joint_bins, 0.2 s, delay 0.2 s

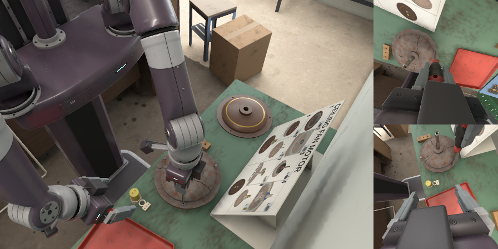R joints 22 14 59 88 51 45 -154, 369 -183 206, 4 58 -82, 100 -7 0, 94. L joints -29 43 25 70 1 41 41, 474 -46 201, 0 -1 -100, 21 -98 1, 33. Torso joints 864. Base. Camera 676 -288 865, -38 47 -80, 78 63 0

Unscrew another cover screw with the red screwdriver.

128 128 128 128 128 128 128 255 129 125 129 131 130 126 185 63 128 128 128 128
